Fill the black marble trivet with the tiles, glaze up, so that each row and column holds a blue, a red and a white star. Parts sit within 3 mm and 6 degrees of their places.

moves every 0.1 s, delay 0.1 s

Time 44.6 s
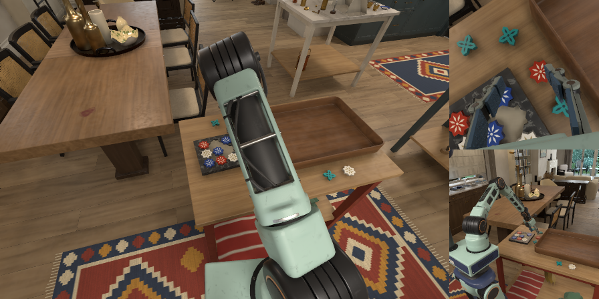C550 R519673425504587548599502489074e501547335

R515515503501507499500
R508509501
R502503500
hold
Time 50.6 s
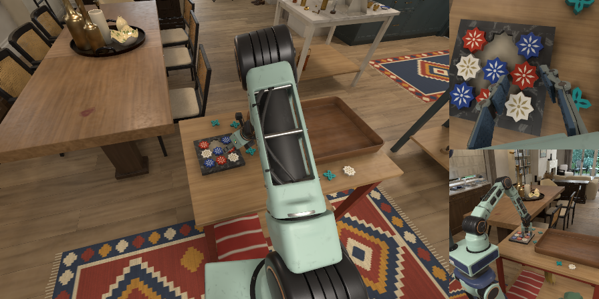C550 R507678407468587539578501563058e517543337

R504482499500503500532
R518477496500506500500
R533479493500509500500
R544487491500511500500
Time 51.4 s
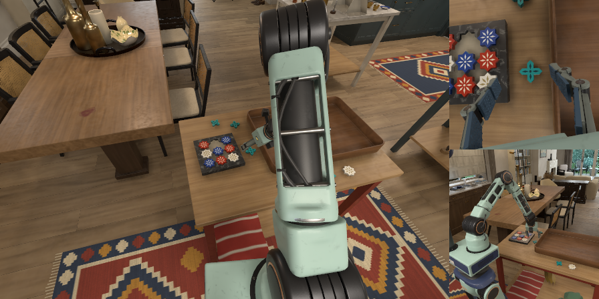C550 R536668401479586546591501541090e527533331

R551500489500511500500e518500501
R551501489500511500500
R550501489500511500500
R552500489500511500500
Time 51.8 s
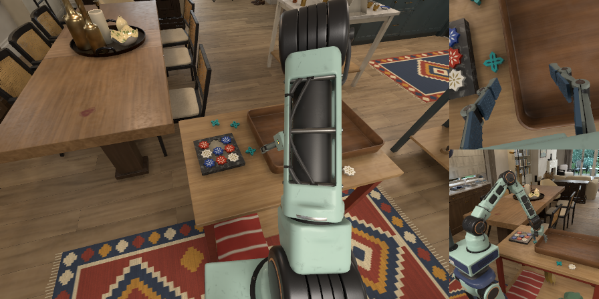C550 R559669396486586549597501525090e535533332

R552500489500511499500
R551500489500512499500
R551500489500512500500
R551500489500511500500
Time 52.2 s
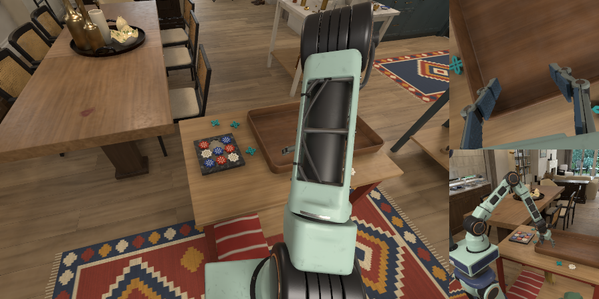C550 R581669391495586551600501508090e545534332

R551500489500511500500e518507502
R551500489500511499500
R550500490500511499500
R552500489500512500500
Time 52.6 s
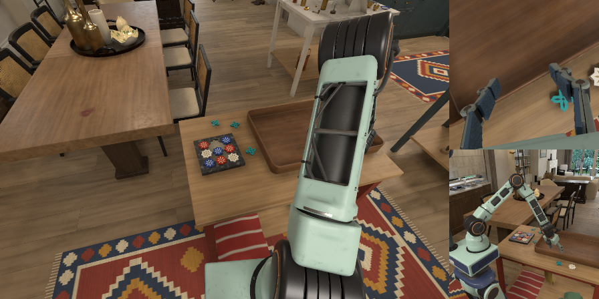C550 R604669387504586551600501492090e554538332

R551500489500511500500
R551503489500511499500
R550508489500512499500
R543518491500511499500e520523506
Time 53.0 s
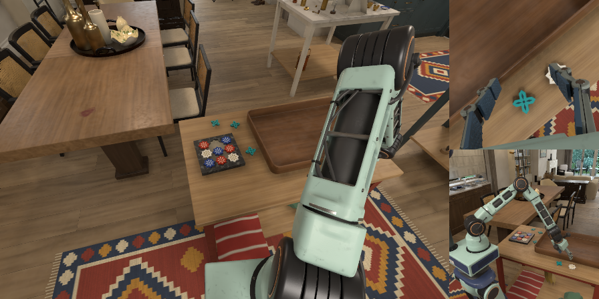C550 R626670382512586549597501475090e564543332

R535526492500509499500e519528508
R522526495501506500500e514524506
R510520498501504500500
R503511500
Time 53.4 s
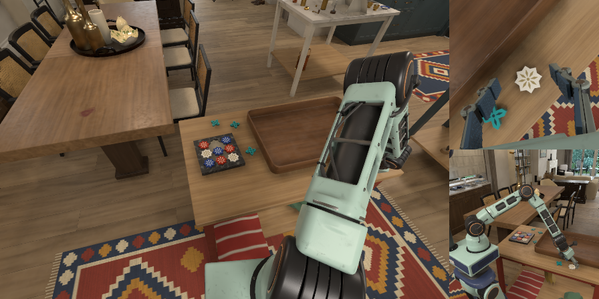C550 R637681380516586548594502465090e570553335

hold
hold
hold
R500502501500500499477
R501503501500501498500
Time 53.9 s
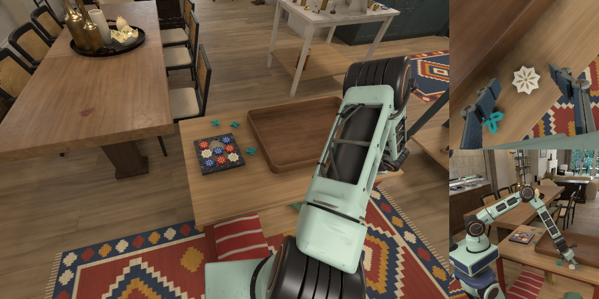C550 R637681380517586548594501465090e570554335

R500503501
hold
hold
R501500500500500500480
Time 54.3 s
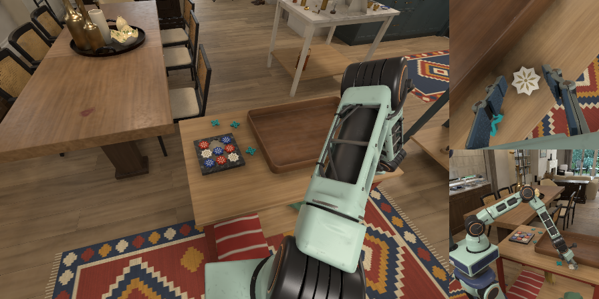C550 R637682380519586548593500464067e570555335

hold
hold
hold
hold
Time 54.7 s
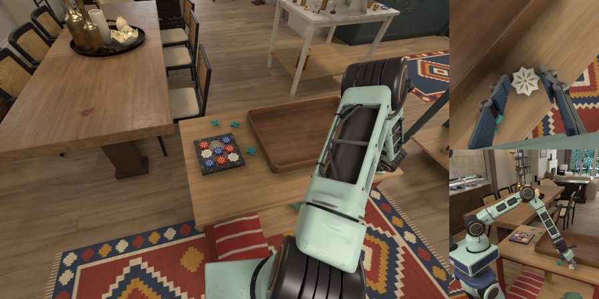C550 R637682380519586548593500464053e570555335

hold
R500499500500500500490
R500490500500499500500
R499479500500498500500
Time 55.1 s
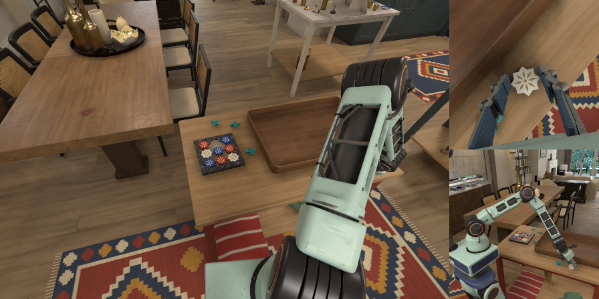C550 R637681380519586548594499465053e570553335

R495465501500496500500
R488459504500494501500
R472469508500491501500
R457485512500488500500
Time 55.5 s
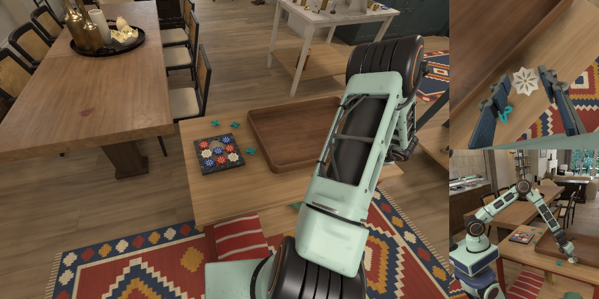C550 R631666382514586550596500473053e565542331

R449496514500487500500e477487501
R447499515499486501500
R447500514500486501500
R448500514500486501500
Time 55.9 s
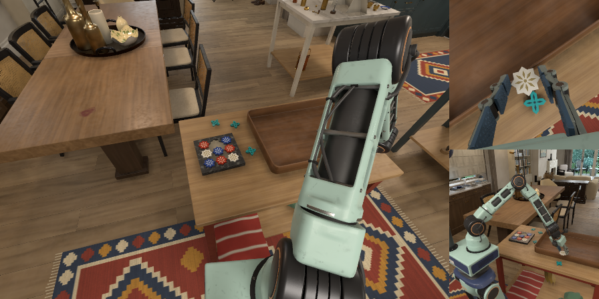C550 R608665388504586551600500493053e555537331

R448501514500487500500
R447501515500487500500
R447500514500486501500e479496502
R448500514500486501500
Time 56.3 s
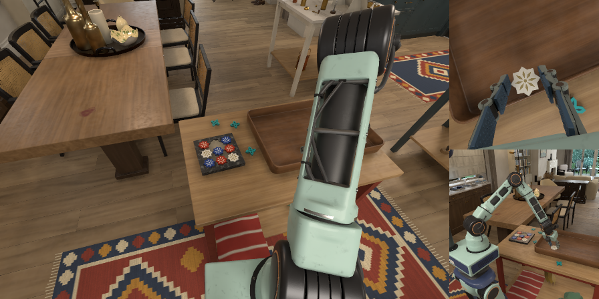C550 R585665394493586551599500513053e547534331

R448500513500487501500
R448500513500487501500
R448500514500486500500
R448500515500486500500
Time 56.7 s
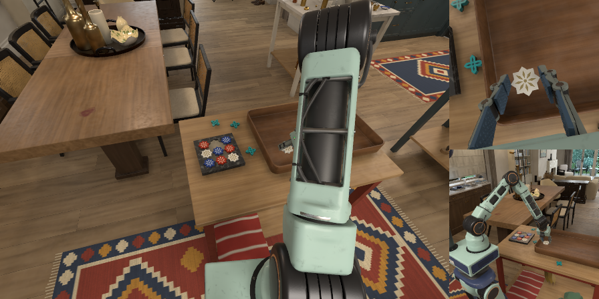C550 R562665400483586549594500533053e539533331

R448500514500487501500
R448500513500487501500
R448500514500487500500e478504503
R447500514500486500500e477505504
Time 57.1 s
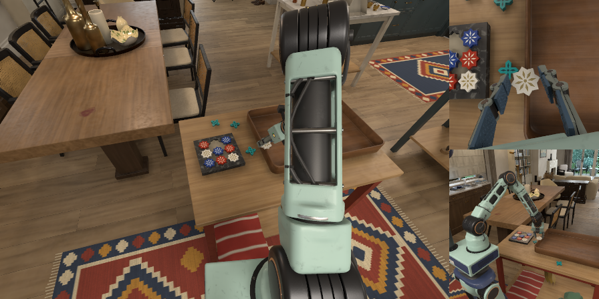C550 R542665405474586545587500549053e533533332

R448500514501487500500
R448500514501487501500
R449500514500487501500
R447500515500486500500
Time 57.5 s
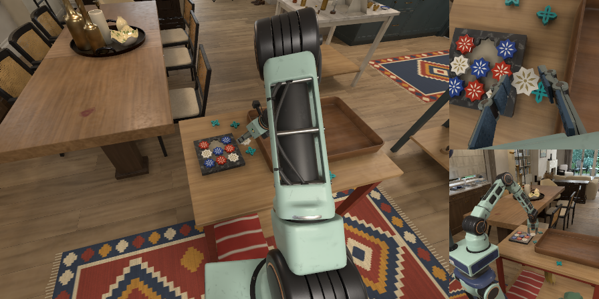C550 R516666411465586538574500567053e522537334

R447500514500487500500
R449502513501487500500
R454509512501486501500
R461517511500486501500
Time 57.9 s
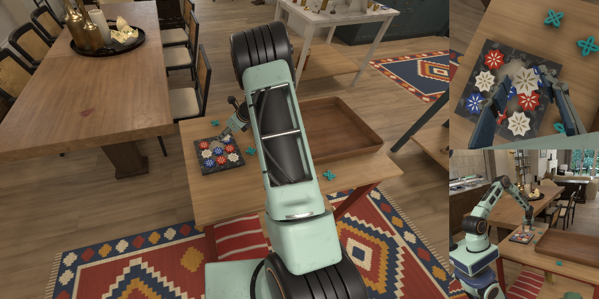C550 R494667417458586530558500582053e514544337

R476520507500490501500e490525511
R491519502501493500500e496518508
R499511500
hold
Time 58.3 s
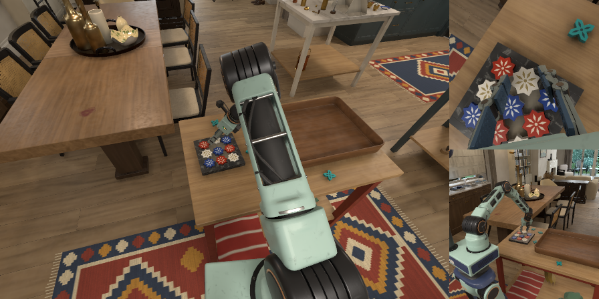C550 R488675419454585525548500588053e511552341

hold
R500500499
hold
R499502499
R499505499
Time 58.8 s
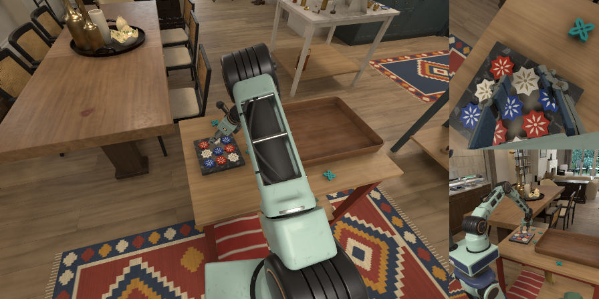C550 R488675419455585525548500588053e511552341

R499506499
R500506500
R501506500
R501506500
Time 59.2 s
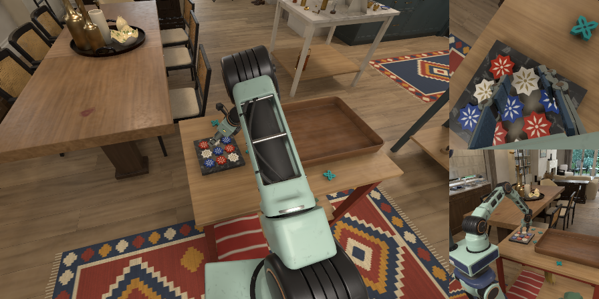C550 R487677418455586525548500588053e511554342

R500504500
R500502500500500499514
R500501499500500499509
hold
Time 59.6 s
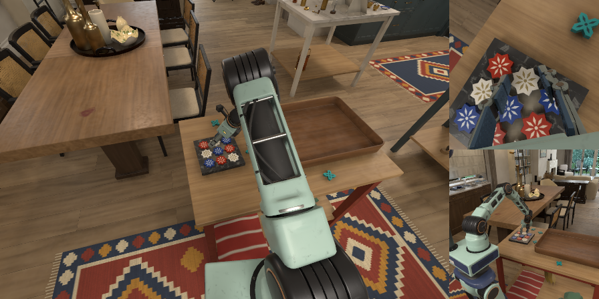C550 R487679418455586525548500588056e511554342

hold
hold
hold
hold
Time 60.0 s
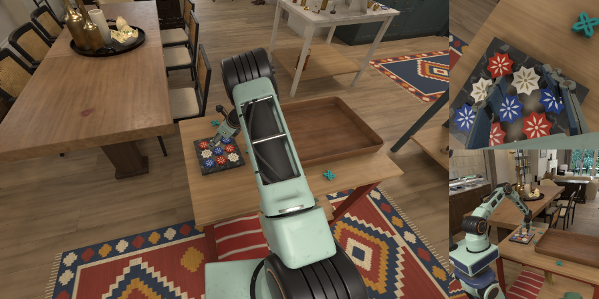C550 R487679418455586525548500588064e511554342

hold
R500499500
R500491501500502500500
R502483504500504501512
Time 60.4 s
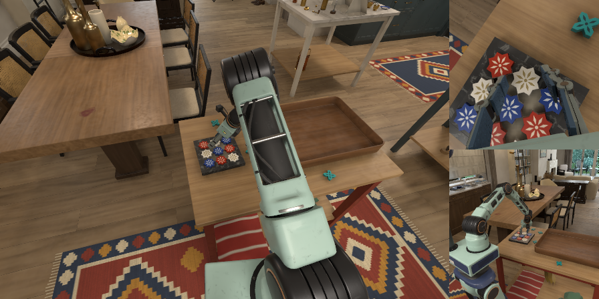C550 R488678418456586526549500587062e511553341

R508480512500509501500
R515484520500514500500
R517490525501517500500
R518495526501517500500
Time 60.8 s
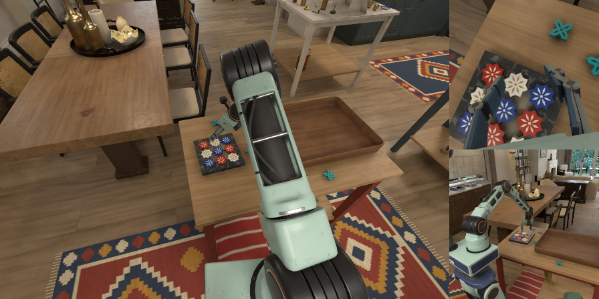C550 R492671424459585532562500578074e511550340

R519498526500518500500
R518499527500518500500
R519500527501518500500
R520502527501518500500
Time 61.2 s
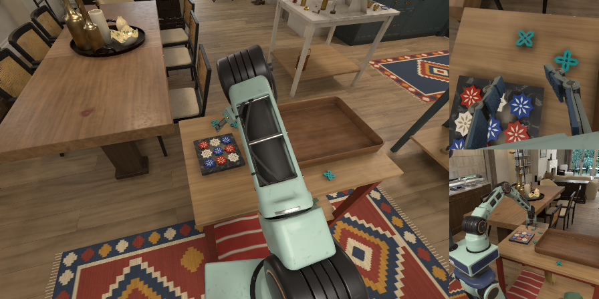C550 R501670437470585543583500556074e509554342

R520503527501518500500
R520507527501518499500
R519514527501517499500
R518520526501515500500
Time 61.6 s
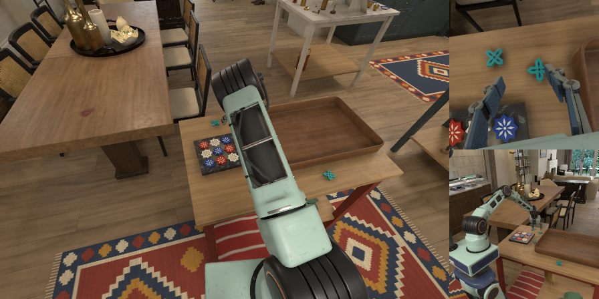C550 R510674449483586549594500533074e506564345

R513522518502510500500
R508518510502506500500
R503510504
hold
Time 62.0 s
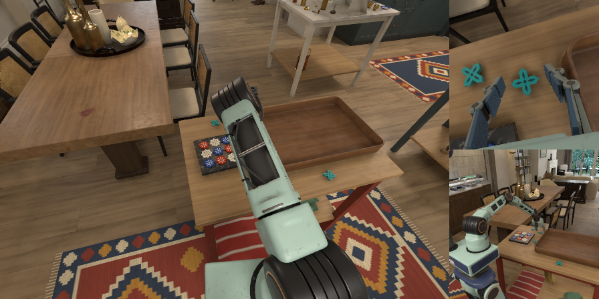C550 R513681454488585551597500523074e507573347

hold
hold
R499503499500500500493
R498506499
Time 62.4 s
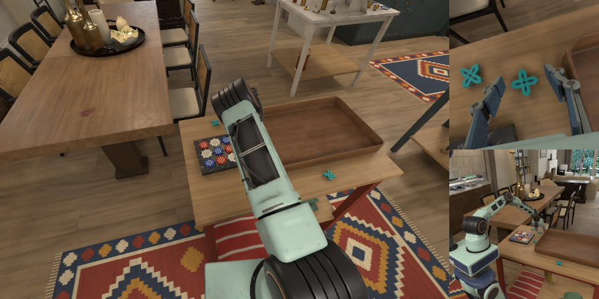C550 R513682454488585552597500522071e507574347

R498505499
hold
hold
R500500500500500500480
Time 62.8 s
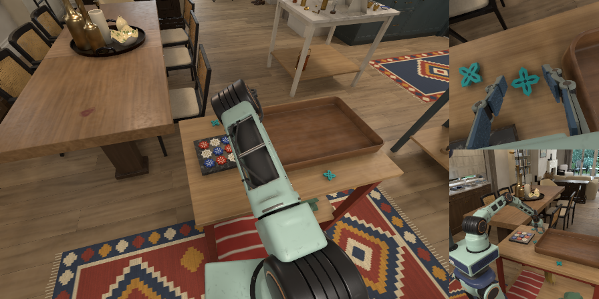C550 R513683454488585552597500522067e507575347

hold
hold
hold
hold
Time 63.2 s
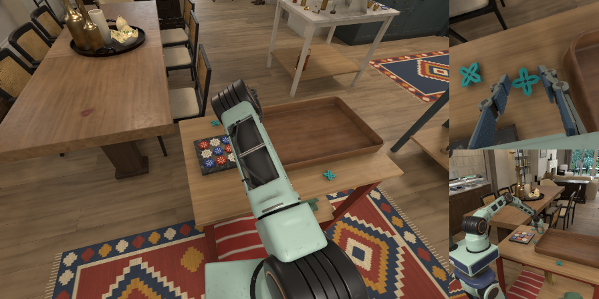C550 R513683454488585552597500522053e507575347

hold
R500498500500500500490
R500491500
R499481498
R494474486
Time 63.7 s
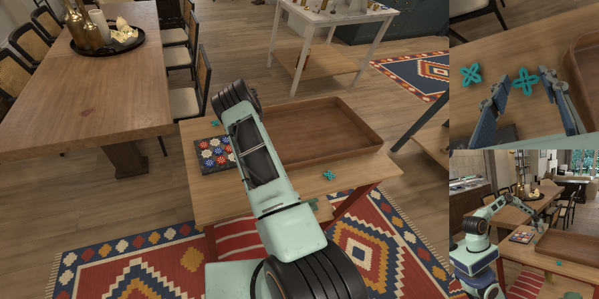C550 R513680454488585552597500522053e506571346

R489472473500499500500e486460484
R484480462e487458481
R481491454499498500500
R479499450
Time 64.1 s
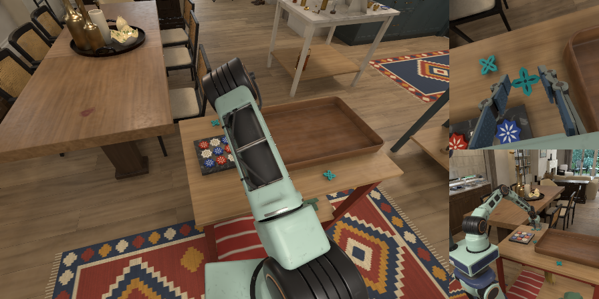C550 R509671444487584552597500523053e503557341

R480502450499498500500e501469483
R481505452498497500500e492478484
R481508455e480488484
R486511466499499500500e477497487
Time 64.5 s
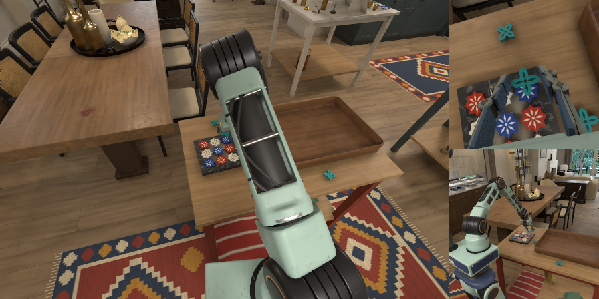C550 R500671423486584552596500526053e502543333

R492512478
R497508491
R499503497
hold
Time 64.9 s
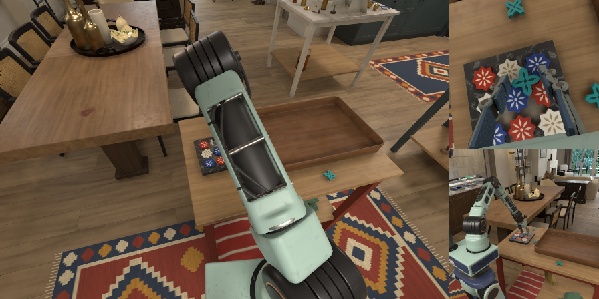C550 R496675413485585551596500527053e494543329

hold
R500503501500499500500
R501506502
R501507502
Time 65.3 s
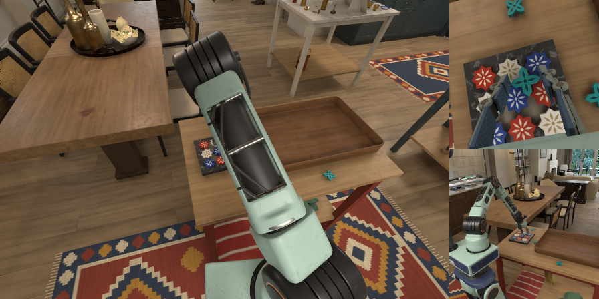C550 R496676413485585551596500528053e494545330

R500506500
R500504500
R500502500500500500514
R500501500500500500509
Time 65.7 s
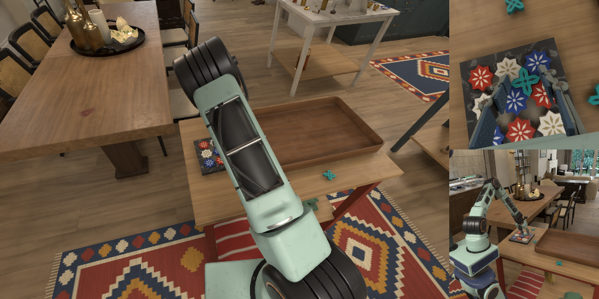C550 R496678414485585551596500528053e493546331

hold
hold
R500498500
R500490501
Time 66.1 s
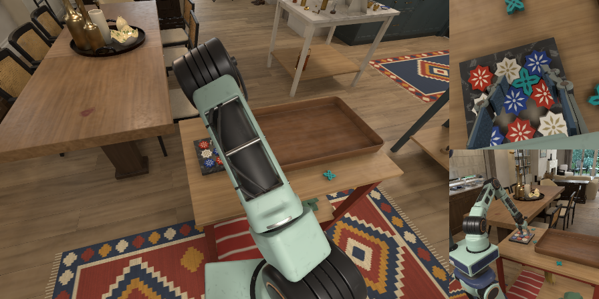C550 R496678413485585551596500528062e493546330

R499483504500500500528
R496482517
R493485531e527496510
R493489543e514510513
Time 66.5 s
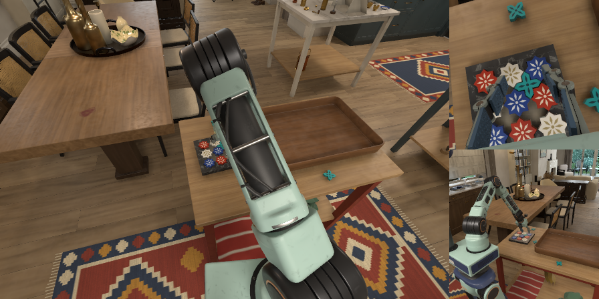C550 R495671419485585551596500528074e501542332

R492494548
R489500549
R488505549501500500500
R490513546
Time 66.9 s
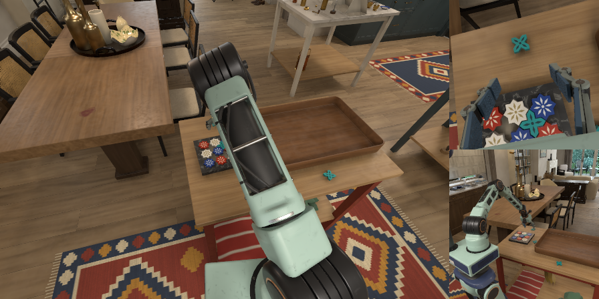C550 R492669436485585550596501528090e497552336

R491523541
R493526528501500500500
R496523515
R498514506
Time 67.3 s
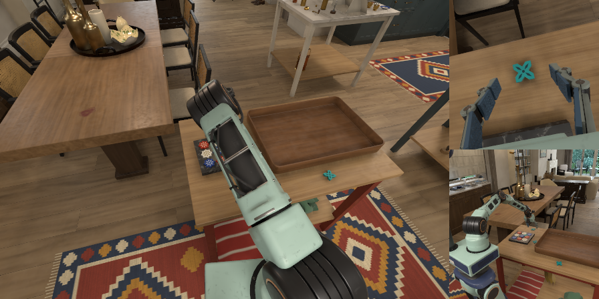C550 R488679453485585550596500528090e495577343

R499507502
hold
hold
R499502499500500500461
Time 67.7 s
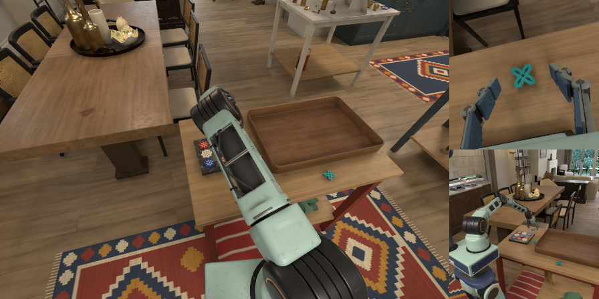C550 R487681455485585551596500528090e495578343

R498504499499501500500
R498504499
hold
hold
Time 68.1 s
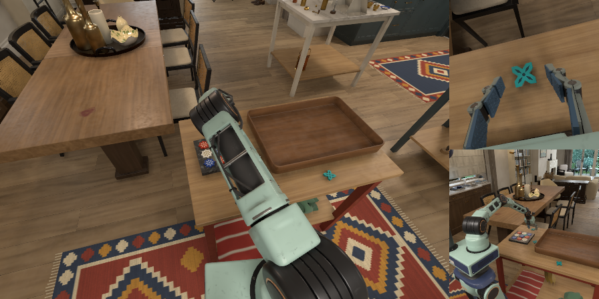C550 R487683454486585550596500527063e495579343

R500500500500500500474
hold
hold
hold
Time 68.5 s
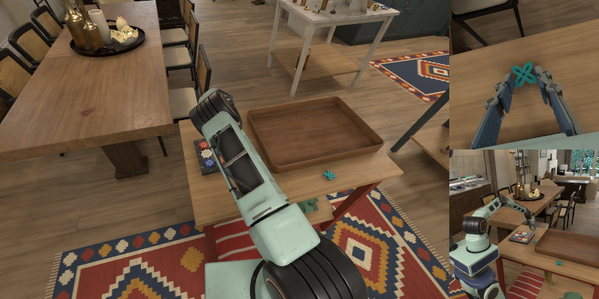C550 R487683454485585550596500527038e495580343

hold
hold
R501499500500499500490
R500491500
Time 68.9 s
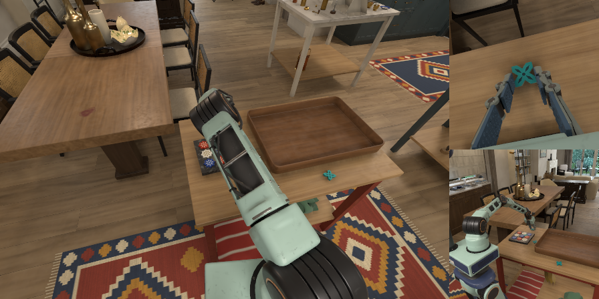C550 R487683454485585550596500527037e495580343

R500482499500498500500
R500476490500494500500
R500474480500489500500
R500480471499486501500
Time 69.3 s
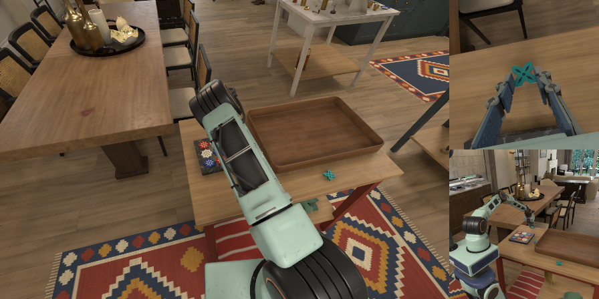C550 R487673450481585549593500536037e497567342

R499489467499484501500e516465495
R498497465499482500500e519472497
R498500465499482500500e521477498
R499500465499482501500
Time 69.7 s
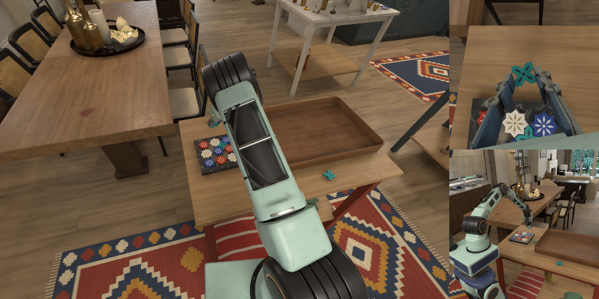C550 R486670435469585543581500558037e505553340

R499501465499482501500
R499502464499483500500
R499503464499483500500
R499504465499483501500
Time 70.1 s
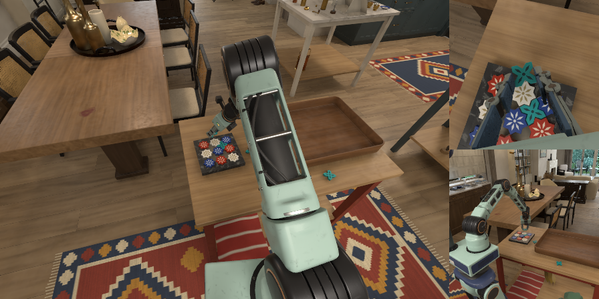C550 R486670422460585535566500575037e511547339

R500506467499484501500
R500509474499489500500
R500510483499493500500
R500507492
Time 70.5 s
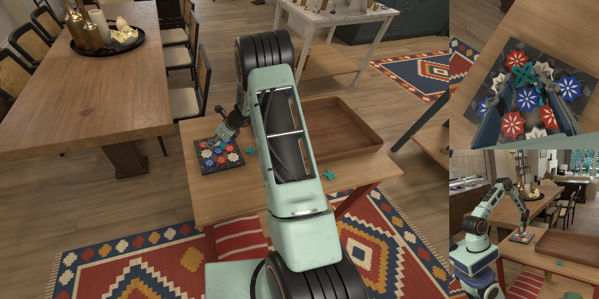C550 R486673409454585527550500587037e517544338

hold
R500500499
hold
R500500500
R500503500501500500500
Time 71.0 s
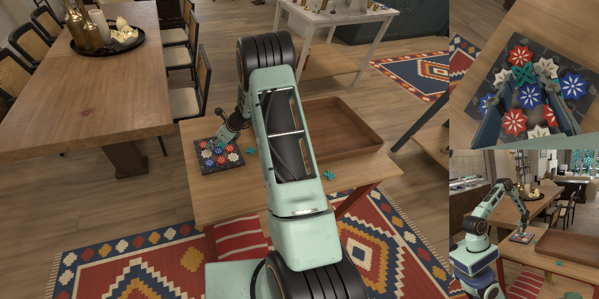C550 R486674408453585525549501587037e518545339

R500505499e498502501
R500506499
R500505500
R500503501
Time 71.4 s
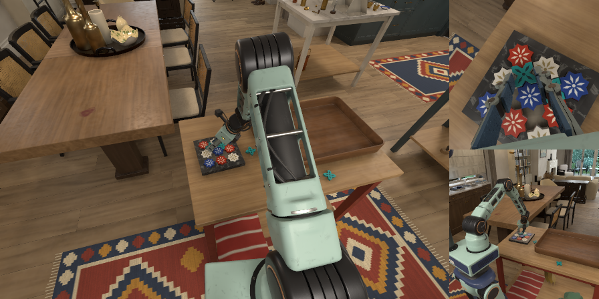C550 R486677408453584526549500587037e517546339

R500501500500500500514
R500501500500500500509
hold
hold
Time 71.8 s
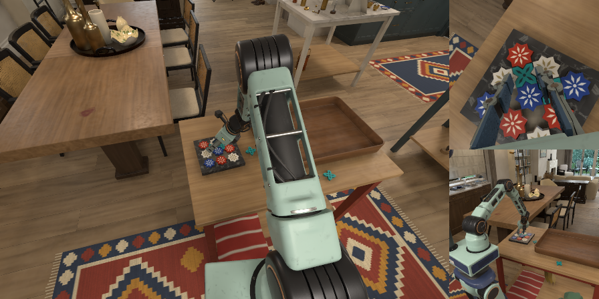C550 R486677408453584526549500587046e517547340

R500499500
R501491500500501499500
R504482499500503500540
R517477495500507500540
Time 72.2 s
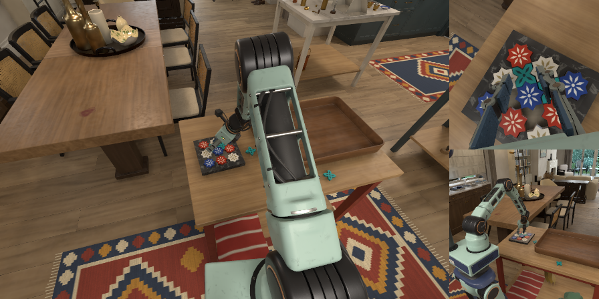C550 R486673408454584527550500586046e517543338

R533479491500512500540
R544486488499514500538
R549494487499514500500
R551499487499513499500
